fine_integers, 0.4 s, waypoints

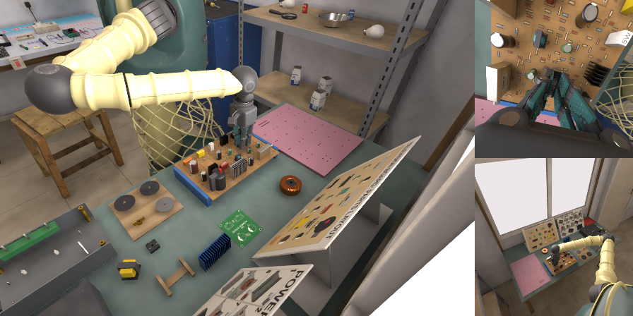R 492 -477 55, 0 0 -100, -84 55 0, 13. Base. Camera 644 -1177 629, -18 71 -68, 97 24 0
49203,-47744,5481,-14982,27609,29,1311,0,0,0

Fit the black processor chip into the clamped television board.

49142,-47584,4873,-14984,27610,31,931,1,18,-2
